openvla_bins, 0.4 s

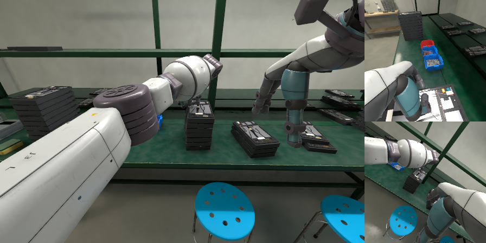R 205 -3 331, 0 88 47, 2 -47 88, 119, tips 21 -13 152, 30 130 154, 6 130 155. L 46 -88 829, 19 60 78, 97 -26 -4, 5, tips 24 -40 133, 26 -77 136, 9 -54 93. Camera 507, 0 -88 -47

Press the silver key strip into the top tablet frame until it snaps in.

128 128 128 128 128 128 255 128 128 128 128 128 128 128 128 128 127 128 128 128 130 129 11 128 128 128 128 129 128 128 128 128
